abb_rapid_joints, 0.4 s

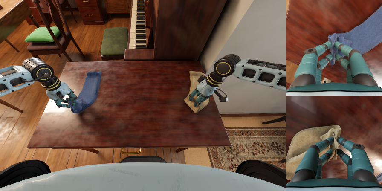R joints 94 66 -114 108 96 -68 -80, 416 -264 184, -9 16 -98, -49 85 19, 4, tips 18 -6 132, 19 14 133, -19 12 134, -19 -8 133. L joints 88 78 -107 110 -98 75 -18, 408 370 181, -3 3 -100, 62 -78 -4, 2, tips 18 6 132, 19 -12 133, -19 -10 133, -19 9 133. Torso joints 689. Base. Head 0 58. Camera 121 1 703, 53 0 -85, 0 -100 0
T_ROB_R: MoveAbsJ [94.2,65.7,-113.8,108.5,96.4,-68.3,-80.4], vmax, fine, tool0;
T_ROB_R: g_MoveTo 4.2;
T_ROB_R: Set_thumb [18.5,-6.5,132.4];
T_ROB_R: Set_index [18.6,13.9,133.0];
T_ROB_R: Set_middle [-18.6,12.4,133.6];
T_ROB_R: Set_ring [-18.6,-8.4,133.1];
T_ROB_L: MoveAbsJ [88.5,77.7,-107.1,109.9,-97.5,75.0,-17.9], vmax, fine, tool0;
T_ROB_L: g_MoveTo 1.7;
T_ROB_L: Set_thumb [18.4,5.9,132.2];
T_ROB_L: Set_index [18.6,-12.1,132.6];
T_ROB_L: Set_middle [-18.6,-9.9,133.0];
T_ROB_L: Set_ring [-18.6,9.0,132.8];
Set_torso [688.9];
Set_base [0.0,0.0,0.0];
Set_head [0.0,58.0];

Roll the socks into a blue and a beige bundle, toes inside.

T_ROB_R: MoveAbsJ [85.2,62.2,-110.5,81.9,121.3,-72.4,-109.8], vmax, fine, tool0;
T_ROB_R: g_MoveTo 0.0;
T_ROB_R: Set_thumb [18.4,21.6,114.1];
T_ROB_R: Set_index [18.6,-28.2,104.0];
T_ROB_R: Set_middle [-18.6,-27.9,104.4];
T_ROB_R: Set_ring [-18.6,30.2,103.6];
T_ROB_L: MoveAbsJ [88.0,53.1,-109.2,95.9,-97.5,90.8,-9.6], vmax, fine, tool0;
T_ROB_L: g_MoveTo 0.0;
T_ROB_L: Set_thumb [18.4,-22.1,114.2];
T_ROB_L: Set_index [18.6,27.9,104.6];
T_ROB_L: Set_middle [-18.6,30.1,104.0];
T_ROB_L: Set_ring [-18.6,-30.0,103.8];
Set_base [0.0,0.1,0.0];
